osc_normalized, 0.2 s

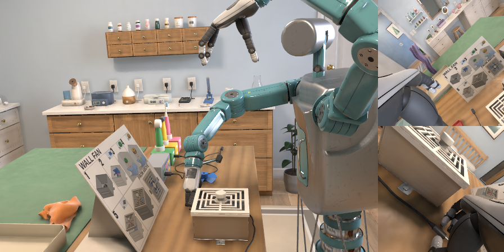R 516 125 -2, 0 0 -100, 15 99 0, 12, tips 18 28 106, 17 66 108, 7 43 74. L 376 377 516, 0 0 -100, -100 0 0, 96, tips 15 12 123, 21 -106 124, 4 -106 125. Base. Camera 348 1265 580, 14 -96 -25, -99 -14 -5

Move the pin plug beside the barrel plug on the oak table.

[0.001, 0.000, -0.008, 0.000, 0.000, 0.000, 0.74, 0.000, 0.000, 0.000, 0.000, 0.000, 0.000, 0.000, 0.000, 0.000, 0.000, 0.000, 0.000, 0.000, 0.000, 0.000, -1.00, 0.000, 0.000, 0.000, 0.000, 0.000, 0.000, 0.000, 0.000, 0.000, 0.000, 0.000, 0.000]
